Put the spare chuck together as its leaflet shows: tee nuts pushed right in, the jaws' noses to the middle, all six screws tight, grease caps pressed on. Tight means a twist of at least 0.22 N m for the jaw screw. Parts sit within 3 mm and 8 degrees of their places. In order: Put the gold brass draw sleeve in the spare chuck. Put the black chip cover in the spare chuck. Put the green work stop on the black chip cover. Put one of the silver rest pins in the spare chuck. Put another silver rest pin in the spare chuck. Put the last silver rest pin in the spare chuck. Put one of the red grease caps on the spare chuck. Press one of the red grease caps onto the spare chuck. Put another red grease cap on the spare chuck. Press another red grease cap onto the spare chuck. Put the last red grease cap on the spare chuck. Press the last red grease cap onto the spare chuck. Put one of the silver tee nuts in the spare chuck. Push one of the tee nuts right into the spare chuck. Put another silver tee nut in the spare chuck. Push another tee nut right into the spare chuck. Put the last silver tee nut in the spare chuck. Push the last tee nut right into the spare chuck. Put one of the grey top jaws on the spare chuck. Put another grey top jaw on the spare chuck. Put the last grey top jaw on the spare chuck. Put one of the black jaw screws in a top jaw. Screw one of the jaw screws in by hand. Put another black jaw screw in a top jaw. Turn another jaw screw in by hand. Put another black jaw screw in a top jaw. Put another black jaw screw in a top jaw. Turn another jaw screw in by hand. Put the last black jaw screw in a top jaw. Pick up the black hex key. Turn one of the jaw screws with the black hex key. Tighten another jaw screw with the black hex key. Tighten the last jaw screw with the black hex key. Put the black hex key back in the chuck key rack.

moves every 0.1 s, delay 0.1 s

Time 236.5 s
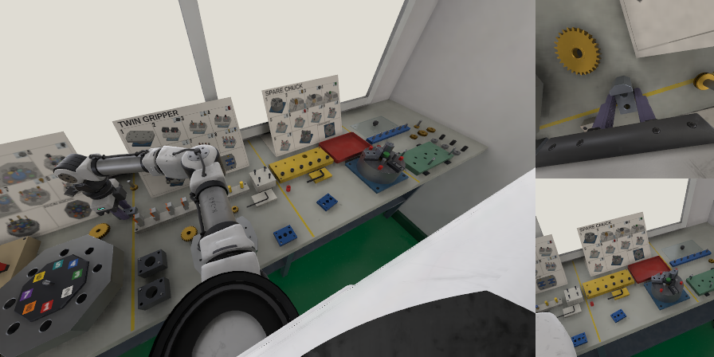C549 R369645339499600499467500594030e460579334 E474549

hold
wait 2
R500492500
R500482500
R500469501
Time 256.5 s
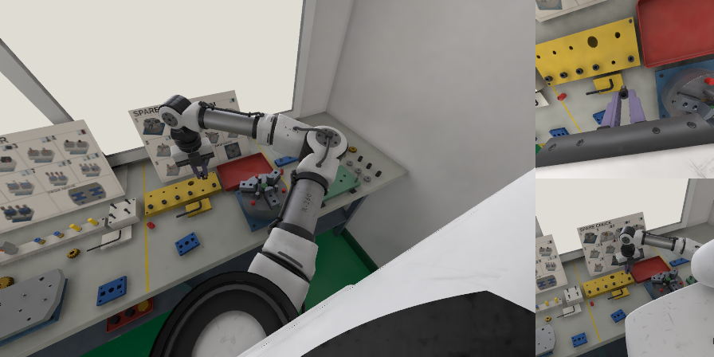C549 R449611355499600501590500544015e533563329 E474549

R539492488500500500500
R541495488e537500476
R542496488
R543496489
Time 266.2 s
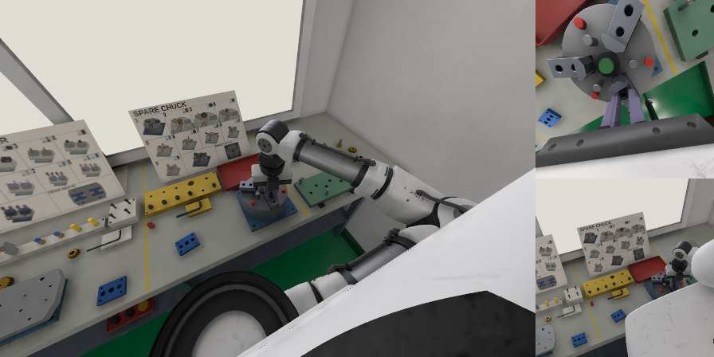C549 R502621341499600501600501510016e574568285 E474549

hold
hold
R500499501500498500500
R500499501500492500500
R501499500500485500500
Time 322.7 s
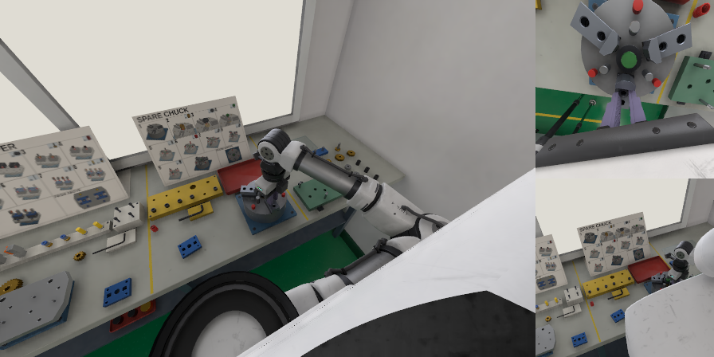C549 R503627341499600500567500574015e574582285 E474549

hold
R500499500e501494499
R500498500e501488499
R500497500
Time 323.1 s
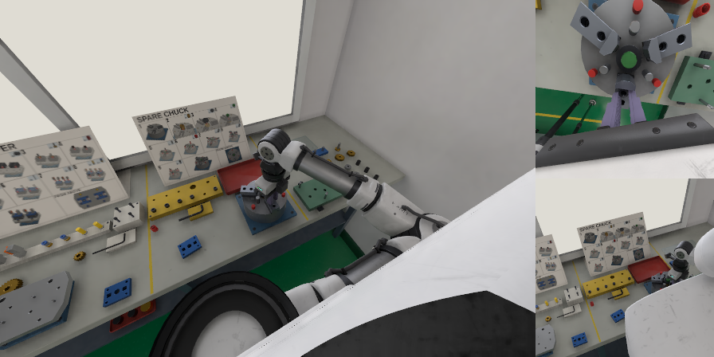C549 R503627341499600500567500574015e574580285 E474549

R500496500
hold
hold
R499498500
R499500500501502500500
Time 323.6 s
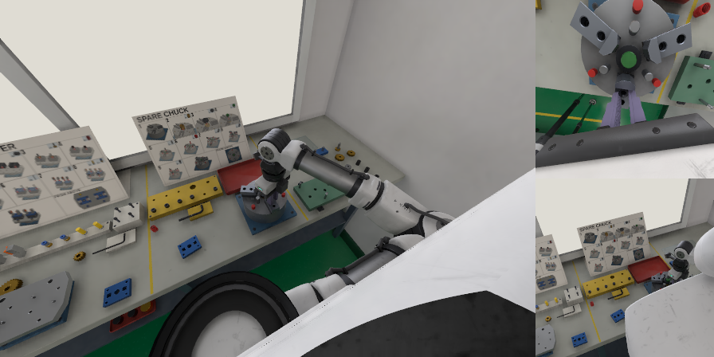C549 R503627341499600500567501574015e574580285 E474549

R499500500501509500500
R499500500500516500500
R498500500500519500500
R498500500500520501500
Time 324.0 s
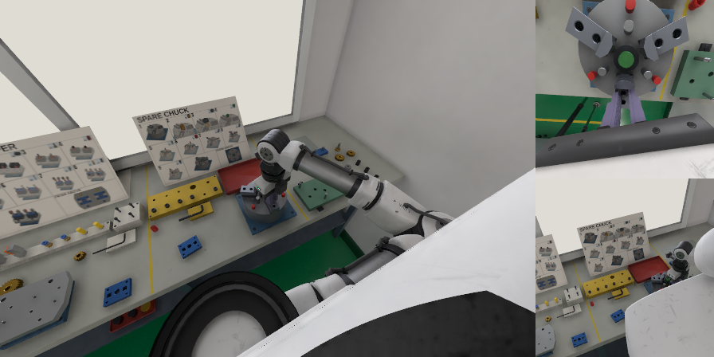C549 R503627341500600500577500563015e574580286 E474549

R498500501500520501500
R498500501500521500500
R498500501501521500500
R498500501501520500500
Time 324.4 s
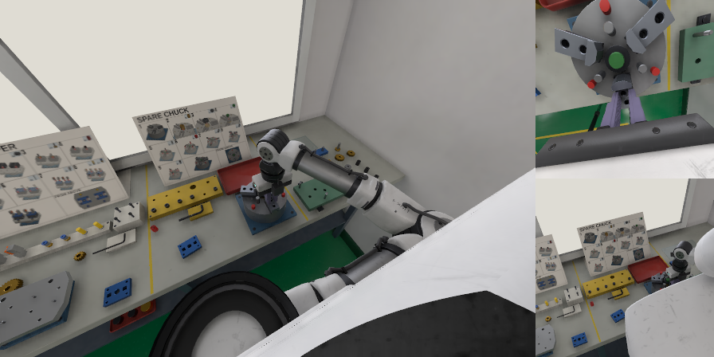C549 R503627341500600500593500538015e574580286 E474549

R499500501500520500500
R499500501500519500515
R499500501501513500506
hold
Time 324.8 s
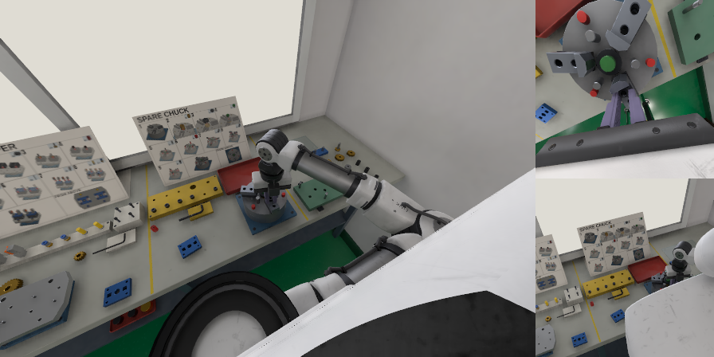C549 R502627340500600500599500512015e574580286 E474549

hold
hold
hold
R500500500500499500500
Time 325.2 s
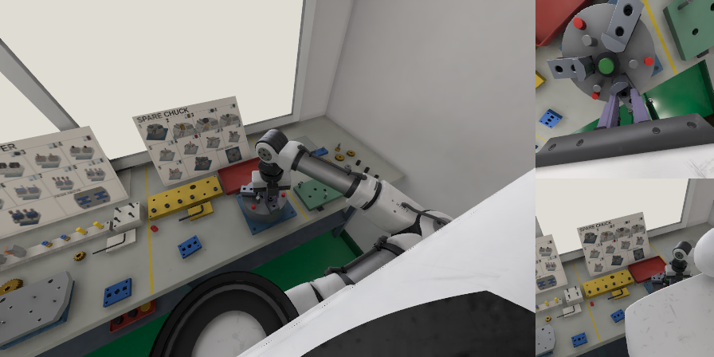C549 R502627341500600501600500509021e574580286 E474549

R501500500500492500500
R502500499500484500500
R502500499500480500500
R501500500500480500500
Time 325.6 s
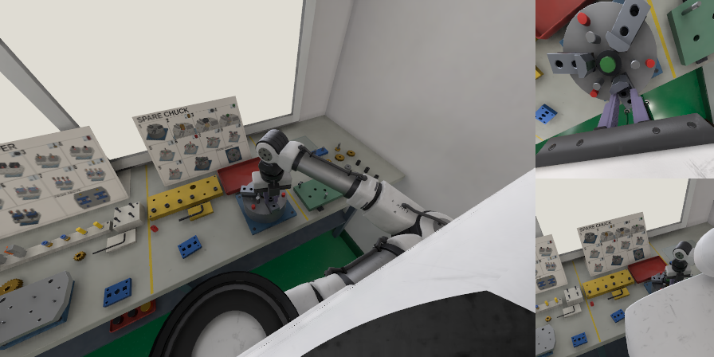C549 R503627340500600501597500524021e574581285 E474549

R501500501500480500500
R501500501500480500500
R501500500500480500500
R501500500500480500500
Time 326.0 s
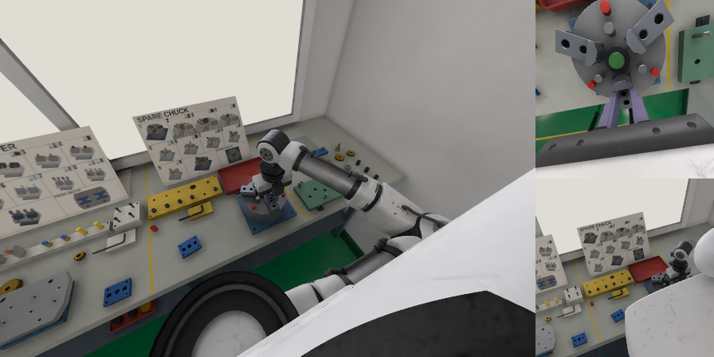C549 R503627341499600501586500552021e574582285 E474549

R501500501500480500500
R501500501500481500500
R500500501500488500500
hold
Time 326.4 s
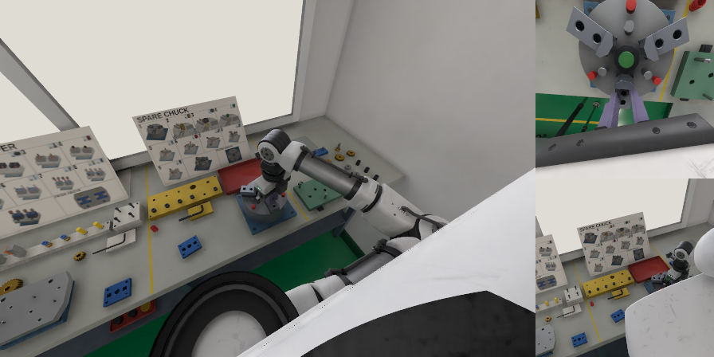C549 R503627341499600501568500573021e574583285 E474549

hold
R500500500500500500479
hold
hold
hold
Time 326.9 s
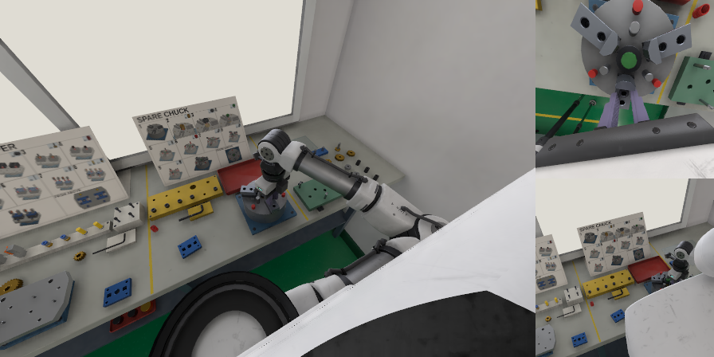C549 R503627341499600501567500574016e574583285 E474549

R500500500500501500500
R499500500500508500500
R499500500500516500500
R499500499500520500500
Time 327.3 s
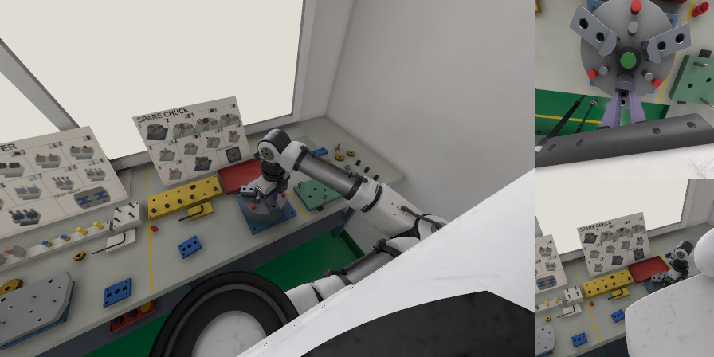C549 R503627341499600501573500569015e574583286 E474549

R499501500500520500500
R499501500500520500500
R499500500500520500500
R499500500500521500500
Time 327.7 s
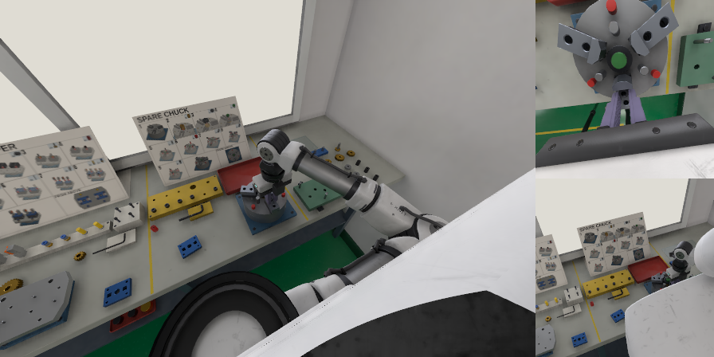C549 R503627341499600501591500541015e574584286 E474549

R499500500500521500500
R499500500500520500500
R499500500500518500515
R499500500500512500506
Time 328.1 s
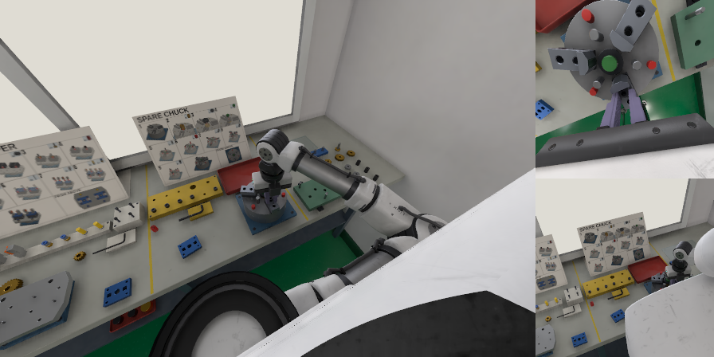C549 R503627341499600501599500517015e574584286 E474549

hold
hold
hold
hold
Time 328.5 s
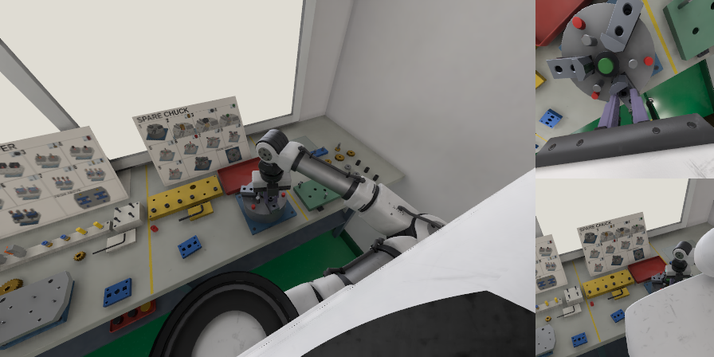C549 R502627341499600501600500509021e574584286 E474549

R501500500500498500500
R501500500500492500500
R501500500500485500500
R501500500500480500500
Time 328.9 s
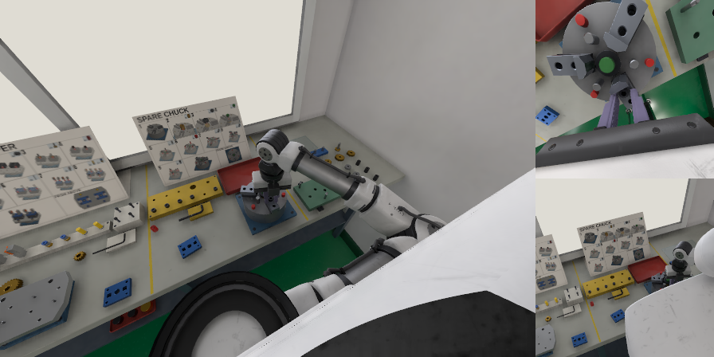C549 R503627341499600501598501520021e574584286 E474549

R501500500500479500500
R501500500500480500500
R501500501500480500500
R501500501500480500500
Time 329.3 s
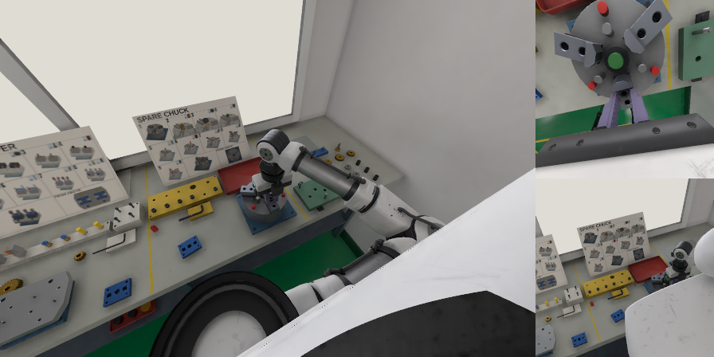C549 R503627341499600500586501552021e574585286 E474549

R501500501500480500500
R501500500500480500500
R501500501500481500500
R500500501500488500500
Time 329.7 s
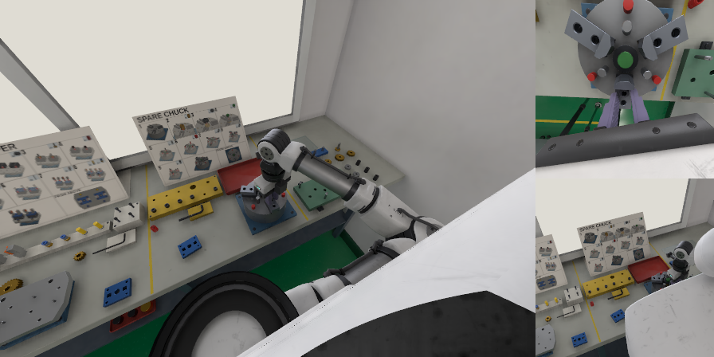C549 R503627341499600500570501572021e574586286 E474549

hold
hold
R500500499500500500479
hold
hold
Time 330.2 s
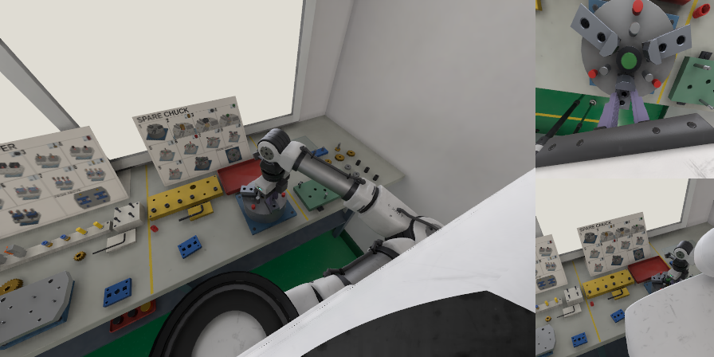C549 R503627341499600500567501574021e574586286 E474549

hold
hold
hold
R500501500500502500500
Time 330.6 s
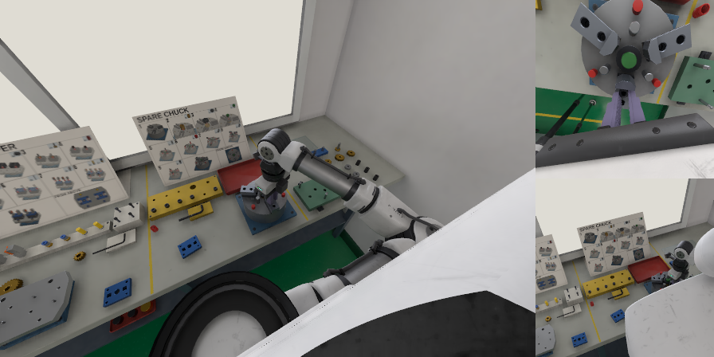C549 R503627341499600500567501574014e574586286 E474549

R499501500500508500500
R499501500500516500500
R498501500500520500500
R499501500500520500500
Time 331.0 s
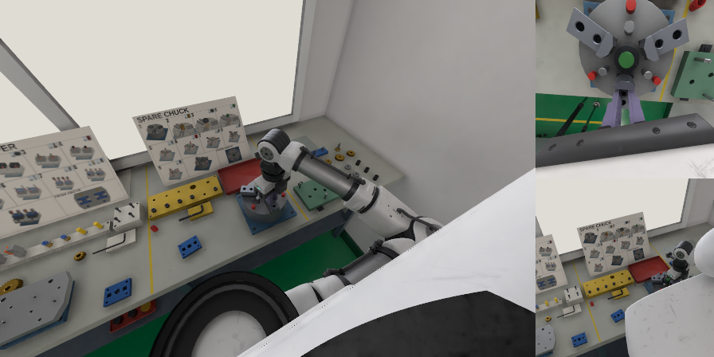C549 R503627341499600500578500563013e573586286 E474549

R499501500500520500500
R499501500500521500500
R499501500500521500500
R499501500500521500500
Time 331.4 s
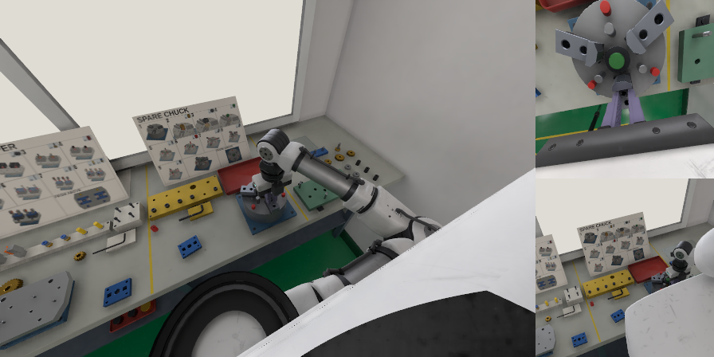C549 R503627341499600501593500538013e573587287 E474549

R499501500500520500500
R499501500500519500500
R499501500500513500500
hold
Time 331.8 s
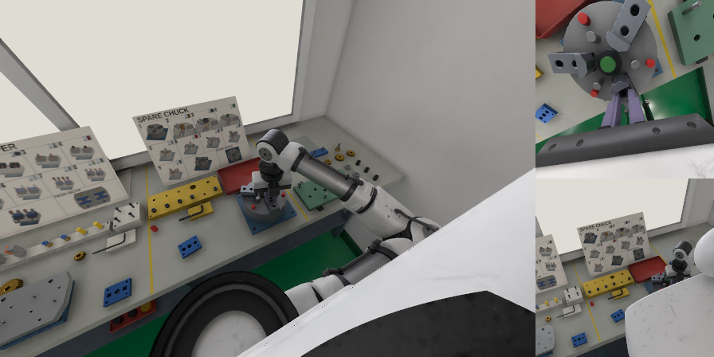C549 R502627341499600501599500511013e573588287 E474549

hold
R500501500500500500515
R500501500500500500508
hold
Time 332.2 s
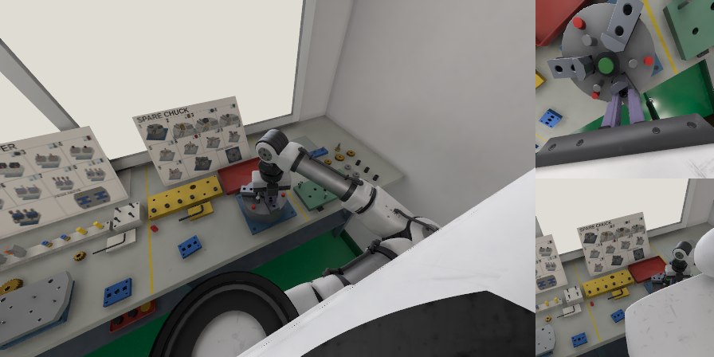C549 R502627341500600501600500509020e573588287 E474549

hold
hold
hold
R501500500500498500500
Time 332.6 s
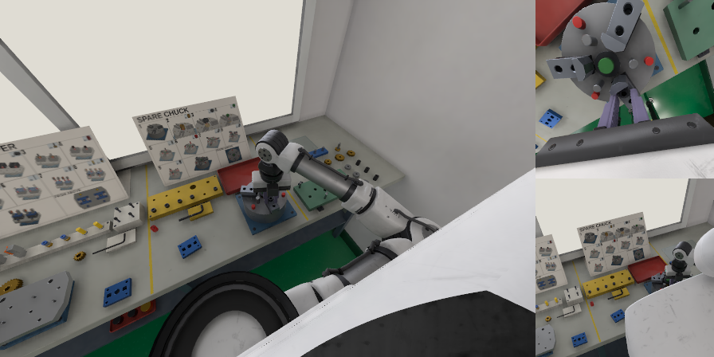C549 R502627341500600501600500509021e573588287 E474549

R501500500500492500500e503485498
R501500500500485500500e503480497
R501499500500480500500
R501500500500479500500
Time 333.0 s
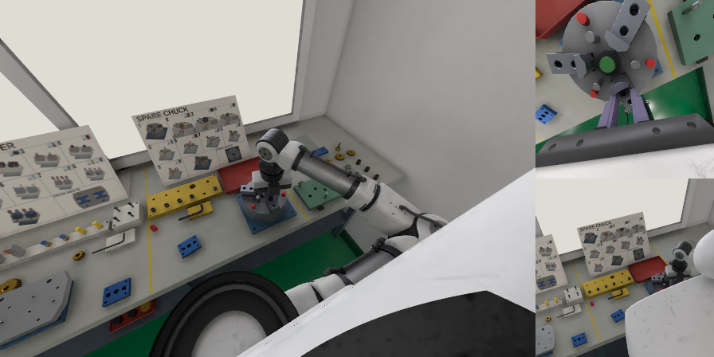C549 R503628341499600501596500528021e574584286 E474549

R501502500500480500500
R501500501500480500500
R501499501500480500500
R500499501500480500500e501495500
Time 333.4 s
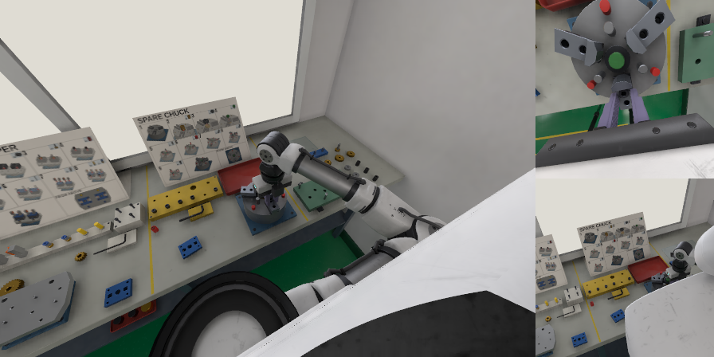C549 R503628341499600501584500555021e574585286 E474549

R500500501500480500500
R501500501500481500500
R501500500500488500500
hold
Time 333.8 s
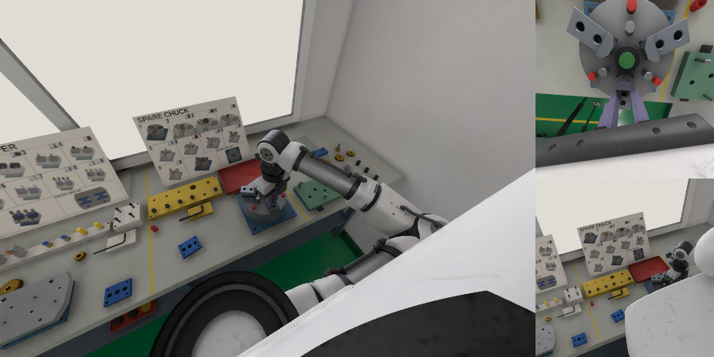C549 R503627341499600500568500573021e574583285 E474549

hold
R500500500500500500479
hold
hold
hold
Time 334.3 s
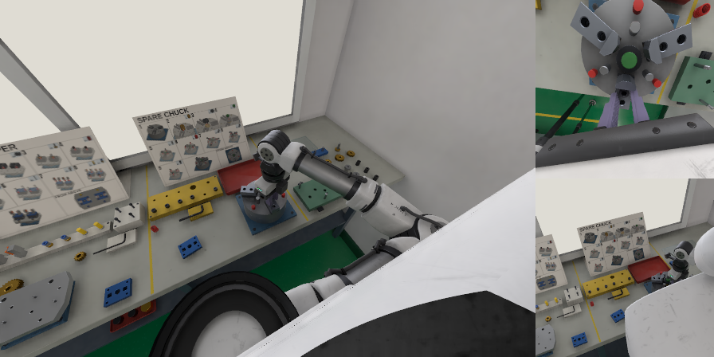C549 R503627341499600500567500574016e574583285 E474549

R499500500500502500500
R499500500500508500500
R499500500500515500500
R499500500500520500500
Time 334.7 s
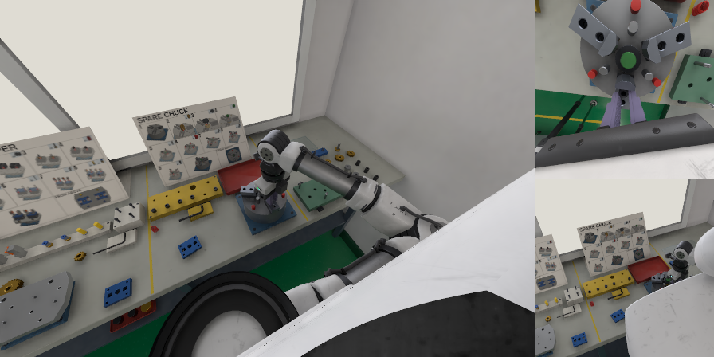C549 R503627341499600500572500569015e574583286 E474549

R499500500500521500500
R499500500500520500500
R499500500500520500500
R499500500500520500500
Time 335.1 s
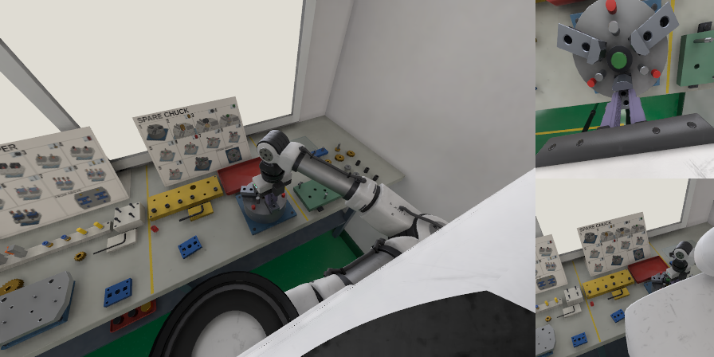C549 R503628341499600500591500541015e574584286 E474549

R499500500500520500500
R499500500500520500500
R499500500500519500515
R499500500500512500506
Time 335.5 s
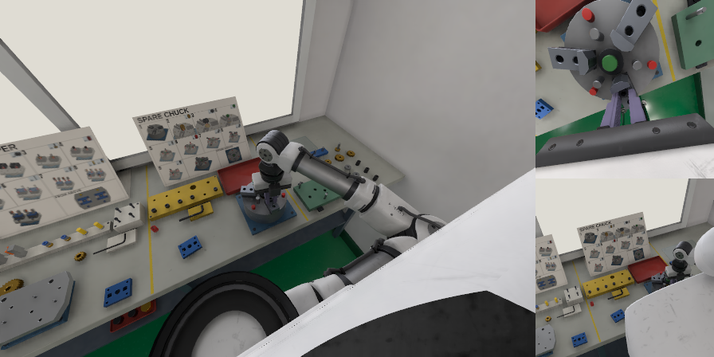C549 R502628341499600501599501514015e574584286 E474549

hold
hold
hold
hold
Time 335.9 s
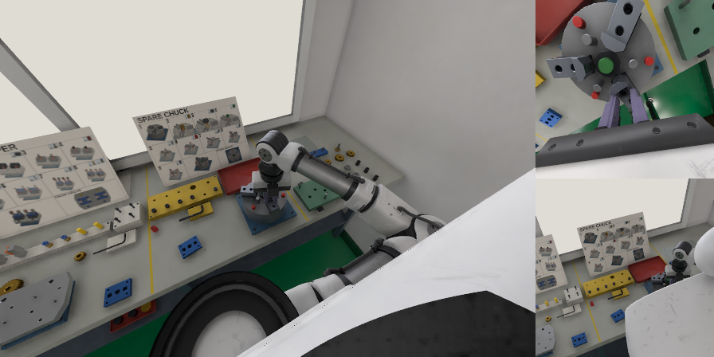C549 R502628341499600501600501510021e574584286 E474549

R501500500500499500500
R501500500500492500500
R501500500500485500500
R501500500500481500500
R501500500500480500500
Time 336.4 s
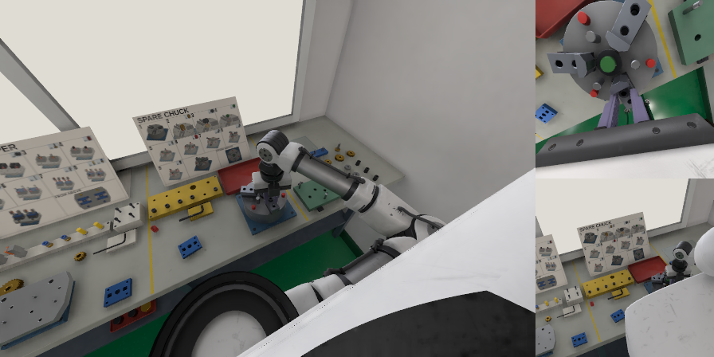C549 R503628341499600501597501524021e574585286 E474549

R501500500500479500500
R501500501500479500500
R501500501500480500500
R501500500500480500500
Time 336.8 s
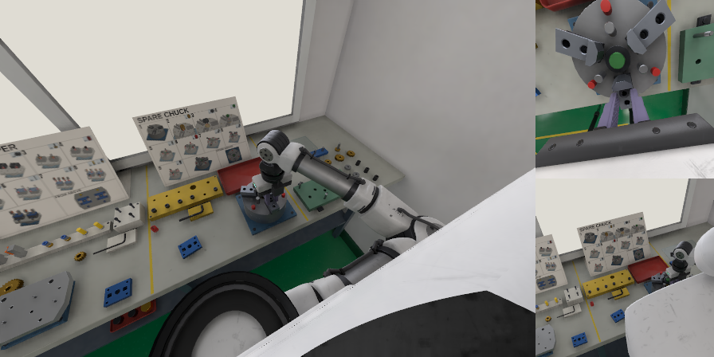C549 R503627341499600500585501552021e574586286 E474549

R501500500500480500500
R501500501501481500500
R500500501501488500500
hold
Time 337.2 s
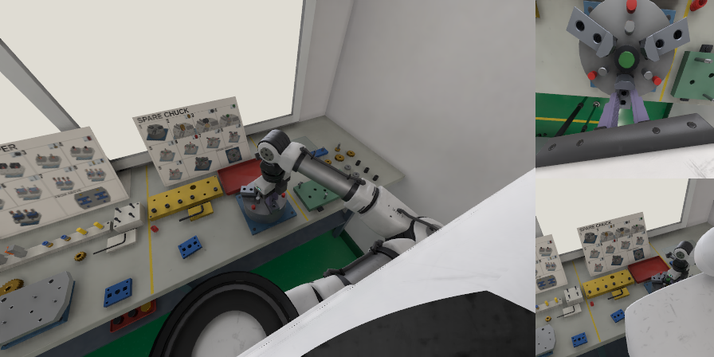C549 R503627341499600501568500573021e574586286 E474549

hold
R500500500499500500479
hold
hold
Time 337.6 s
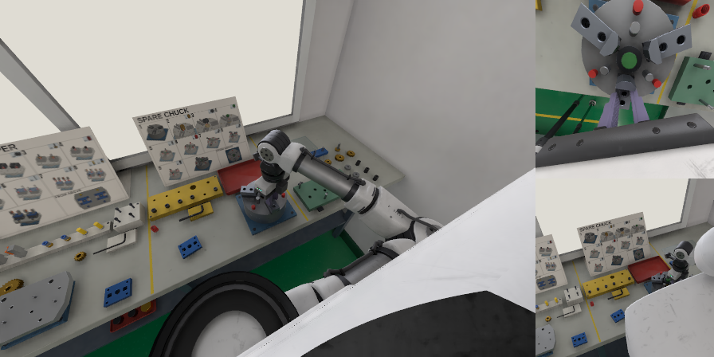C549 R503627341499600500567501574021e574586286 E474549

hold
hold
hold
R500500500500502500500
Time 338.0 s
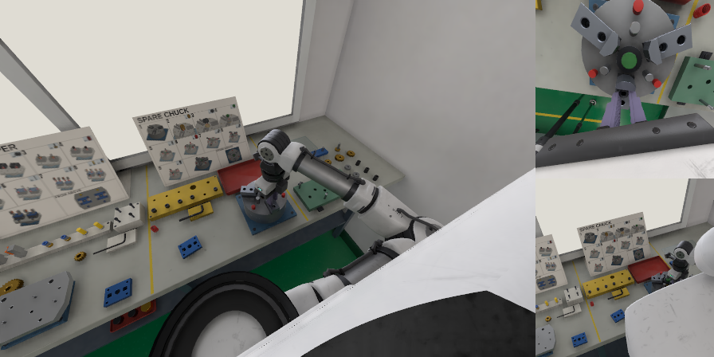C549 R503627341499600500567501574015e574586286 E474549

R499500500500509500500
R499500500500516500500
R499500499500519500500
R499500499500520500500
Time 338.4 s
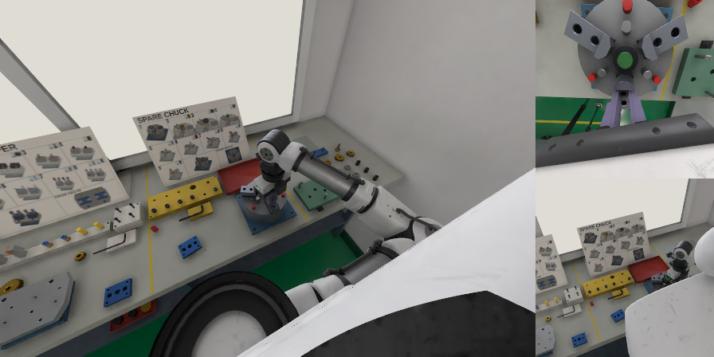C549 R503627341499600500580501560015e573587286 E474549

R499500499500520500500
R499500500500520500500
R499500500500520500500
R499500500500520500500
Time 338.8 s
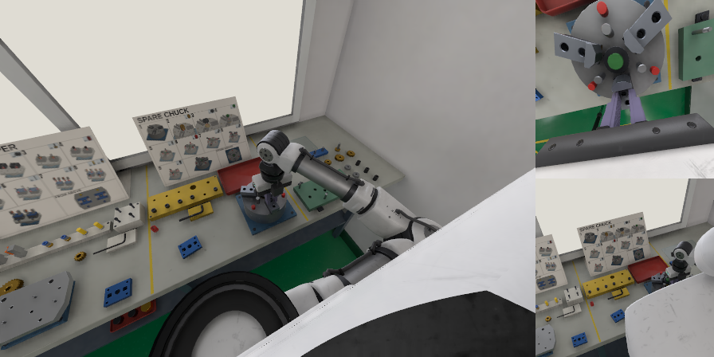C549 R503627341499600501595501531015e573587286 E474549

R499500500500520500500
R499500500500519500514
R499500500500512500506
hold
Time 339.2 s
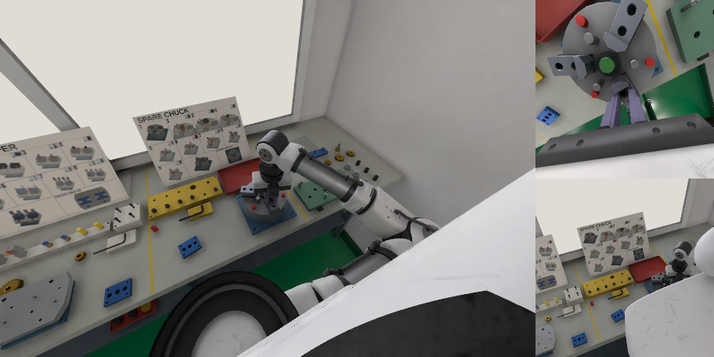C549 R502627341499600501599501510015e573588286 E474549

R500500500
hold
hold
hold
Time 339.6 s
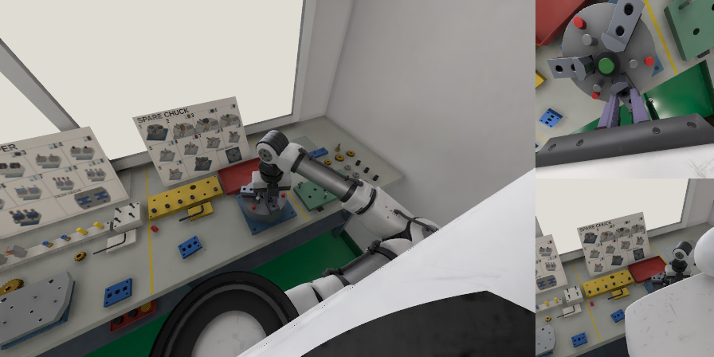C549 R502627341499600501600501510021e573588286 E474549

hold
R500500500500499500500
R501500500500492500500
R501500500500485500500
R501500500500481500500
R501500500500480500500
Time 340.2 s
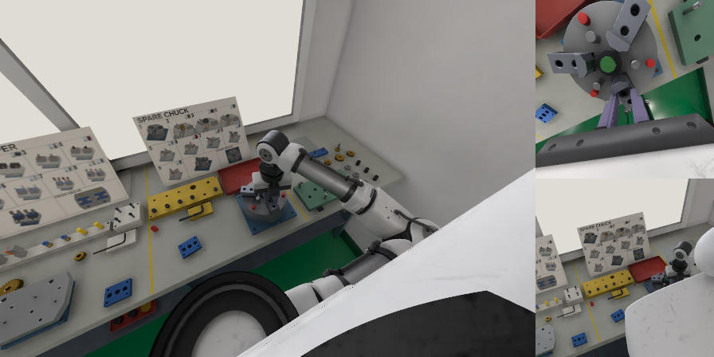C549 R503627341499600501596501528021e573588286 E474549

R501500500500479500500
R501500500500479500500
R501500501500480500500
R501500501500480500500
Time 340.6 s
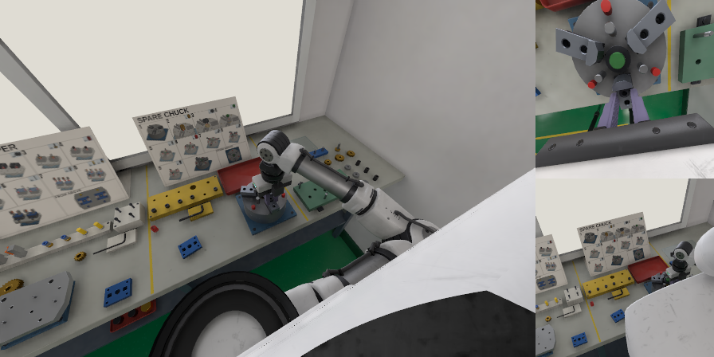C549 R503627340499600501585501552021e573589286 E474549

R501500501500480500500
R501500501500481500500
R500500500500488500500
R500500500
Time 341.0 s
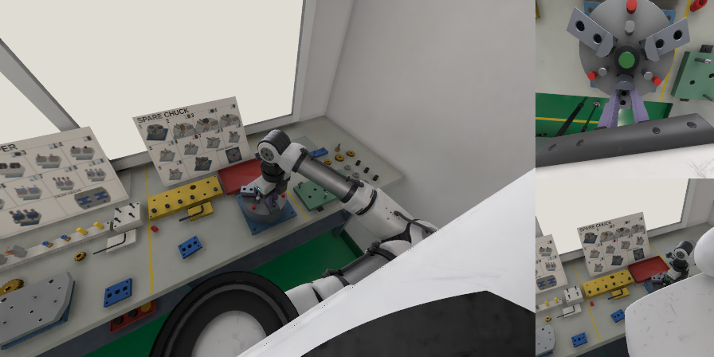C549 R503627341499600500568501573021e573589286 E474549

hold
R500500500500500499479
hold
hold
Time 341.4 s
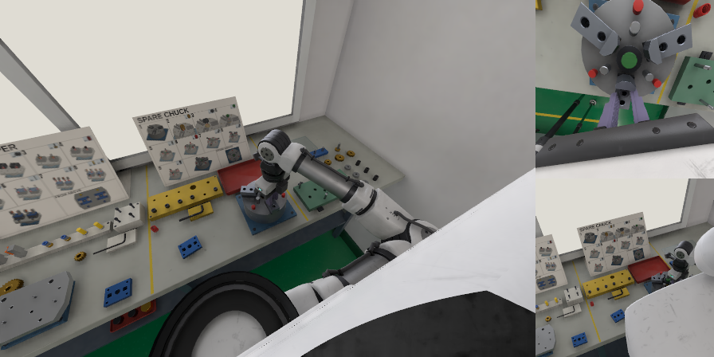C549 R503627341499600500567500575021e573589286 E474549

hold
R500500500500502501500
R499500500500509501500
R499500500500516500500
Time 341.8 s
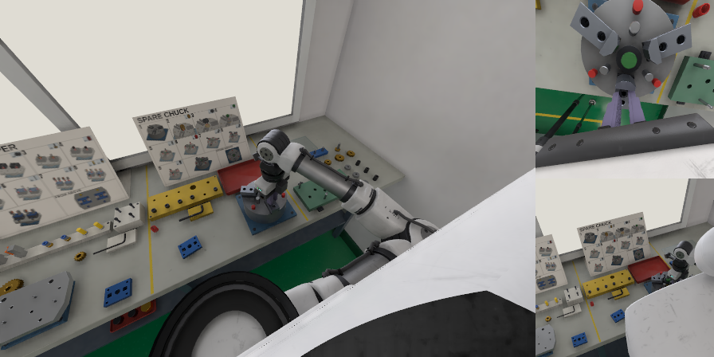C549 R503627341499600500569501573013e573589286 E474549

R499500500500519500500
R499500499500520500500
R499500499500521500500
R499500499500520500500
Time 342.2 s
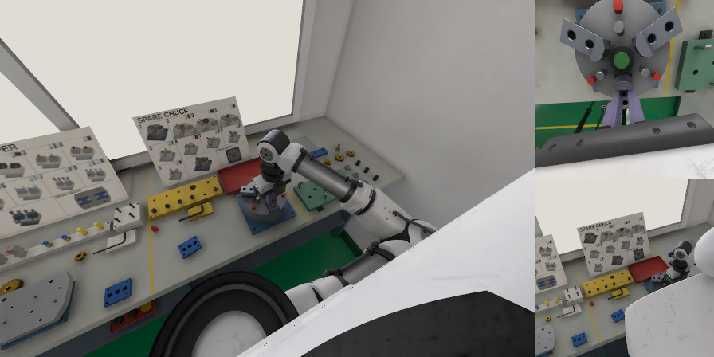C549 R503627341499600501586500551013e573590286 E474549

R499500500500520500500
R499500500500520500500
R499500500500520500500
R499500500500519500500
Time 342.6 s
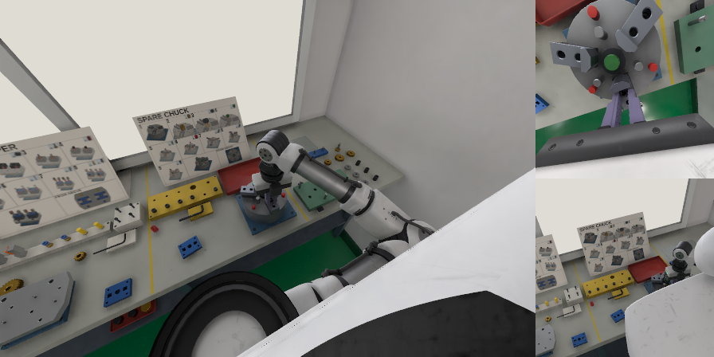C549 R503627341499600501597500524013e573591287 E474549

R499500500500512500500
hold
hold
R500500500500500500515
